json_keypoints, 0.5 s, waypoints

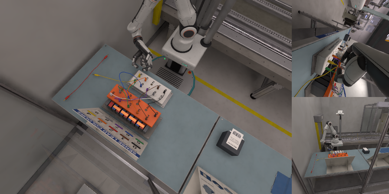R 450 -140 109, 93 19 -31, -22 97 -7, 13, tips 24 43 155, 24 92 157, 9 61 106, -14 57 94, -30 55 85. Base. Camera 943 160 1113, -32 -14 -94, -53 85 5
{"arm": {"points": [338.1, -162.9, 145.6, 453.6, -156.1, 110.0, 446.5, -124.4, 107.7], "thumb": [24.2, 42.5, 155.0], "index": [24.4, 91.6, 156.8], "middle": [9.0, 61.3, 105.6], "ring": [-14.2, 57.0, 93.8], "little": [-30.1, 55.3, 84.8]}, "base": [0.0, 0.0, 0.000]}

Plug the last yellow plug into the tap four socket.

{"arm": {"points": [359.6, -209.7, 241.2, 479.0, -225.0, 228.1, 477.4, -193.8, 217.9], "thumb": [24.2, 42.6, 154.9], "index": [24.4, 91.3, 156.8], "middle": [8.9, 61.5, 105.9], "ring": [-14.3, 56.9, 93.9], "little": [-30.1, 55.7, 84.4]}}
